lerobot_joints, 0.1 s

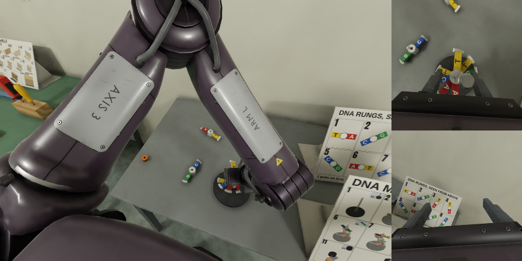R joints 35 108 -42 66 3 58 -105, 509 -668 456, 91 36 -20, 41 -80 43, 110. L joints 126 -10 -125 114 -64 1 56, 418 20 118, 42 23 -88, 48 -88 0, 60. Torso joints 689. Base. Head 26 47. Camera 126 31 620, 61 30 -73, 44 -90 0
{"right_j1.pos": 35.5, "right_j2.pos": 108.4, "right_j3.pos": -42.5, "right_j4.pos": 65.7, "right_j5.pos": 2.9, "right_j6.pos": 58.1, "right_j7.pos": -104.5, "right_grip.pos": 100, "left_j1.pos": 125.5, "left_j2.pos": -9.9, "left_j3.pos": -125.0, "left_j4.pos": 114.3, "left_j5.pos": -64.2, "left_j6.pos": 1.3, "left_j7.pos": 55.6, "left_grip.pos": 54, "t1.pos": 689.2, "forward.pos": 0.0, "left.pos": 0.0, "turn_left.pos": 0.0, "pan.pos": 26.1, "tilt.pos": 47.0}

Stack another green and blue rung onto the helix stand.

{"right_j1.pos": 35.5, "right_j2.pos": 108.4, "right_j3.pos": -42.5, "right_j4.pos": 65.7, "right_j5.pos": 2.9, "right_j6.pos": 58.1, "right_j7.pos": -104.5, "right_grip.pos": 100, "left_j1.pos": 126.4, "left_j2.pos": -9.4, "left_j3.pos": -124.1, "left_j4.pos": 114.7, "left_j5.pos": -64.7, "left_j6.pos": 2.1, "left_j7.pos": 55.4, "left_grip.pos": 54, "t1.pos": 689.2, "forward.pos": 0.0, "left.pos": -0.1, "turn_left.pos": 0.0, "pan.pos": 26.0, "tilt.pos": 47.0}
